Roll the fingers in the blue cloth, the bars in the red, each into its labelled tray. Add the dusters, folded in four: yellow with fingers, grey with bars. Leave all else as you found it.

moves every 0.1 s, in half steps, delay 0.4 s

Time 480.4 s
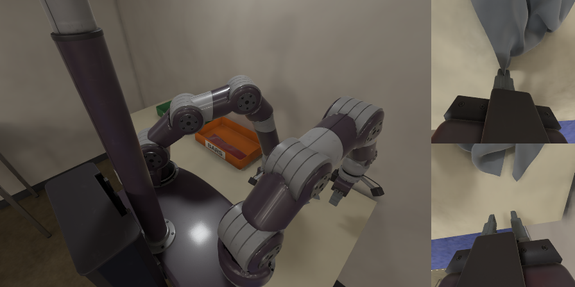C539 R609666368500600500572500569034e568560339 L548683388500600500537500407002e517564382

L485498500500522500500
L494498500500508500500
hold
hold
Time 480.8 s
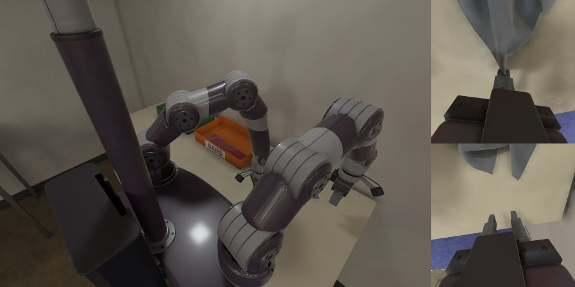C539 R609666368500600500572500569034e568560339 L539683388500600500513500401002e514560382

hold
hold
R491500504500514500500
R485504508500528500500
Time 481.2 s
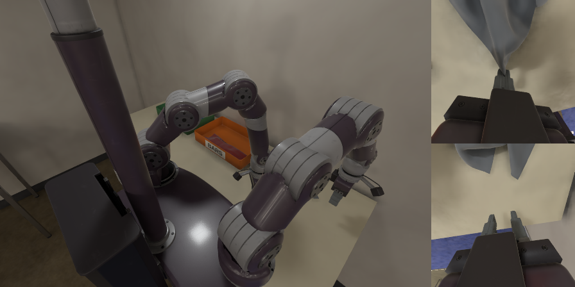C539 R609666368500600500572500569034e568560339 L538683388499600500506500400002e514560383

R483506510500536500500
R481506509500538500500
R480506511500538500500
R480508513500536500500
R480508513500536500500
